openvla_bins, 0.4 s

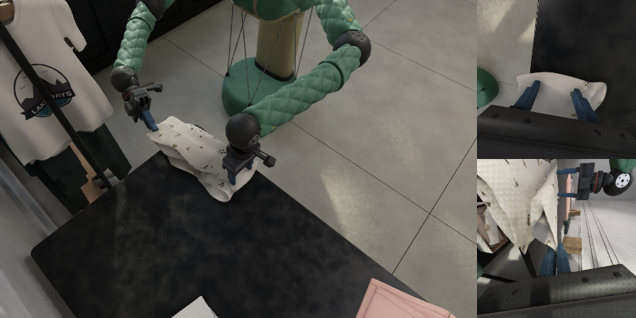R -265 -94 980, 53 81 -25, 34 -48 -81, 5. L 7 44 954, -2 55 84, -67 61 -42, 63. Camera 1680, 2 -55 -84

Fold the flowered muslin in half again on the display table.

133 129 159 148 157 120 0 128 128 128 128 128 128 146
